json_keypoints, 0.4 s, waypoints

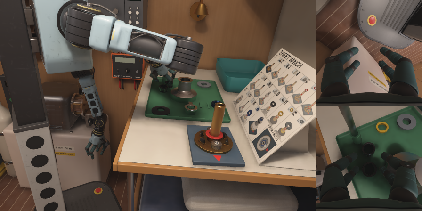R 484 18 945, 55 34 -76, 53 -85 0, 51, tips 19 -33 131, 19 34 131, -19 33 131, -19 -33 131. L 159 202 463, -20 2 -98, -90 -40 18, 46, tips 19 31 131, 19 -31 131, -19 -31 131, -19 31 131. Base. Camera -74 -879 1358, 45 76 -47, 87 -48 5
{"right": {"points": [418.1, -23.5, 1036.7, 464.8, 47.8, 945.1, 502.6, -12.2, 945.1], "thumb": [18.6, -33.5, 131.0], "index": [18.6, 33.6, 131.2], "middle": [-18.6, 32.9, 131.4], "ring": [-18.6, -33.4, 131.1]}, "left": {"points": [182.9, 199.6, 580.6, 129.0, 188.9, 468.9, 188.8, 215.3, 457.2], "thumb": [18.6, 31.2, 131.3], "index": [18.6, -31.3, 131.0], "middle": [-18.6, -31.3, 131.0], "ring": [-18.6, 31.2, 131.0]}, "base": [0.0, 0.0, 0.000]}

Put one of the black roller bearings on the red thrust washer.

{"right": {"points": [417.5, -25.8, 1011.4, 464.3, 45.4, 919.9, 501.8, -14.2, 919.8], "thumb": [18.6, -33.4, 131.0], "index": [18.6, 34.2, 131.2], "middle": [-18.6, 32.8, 131.4], "ring": [-18.6, -33.9, 131.1]}, "left": {"points": [182.8, 199.5, 580.5, 128.9, 188.9, 468.8, 188.9, 215.3, 457.2], "thumb": [18.6, 31.4, 131.3], "index": [18.6, -30.9, 131.6], "middle": [-18.6, -30.9, 131.6], "ring": [-18.6, 31.6, 131.6]}}
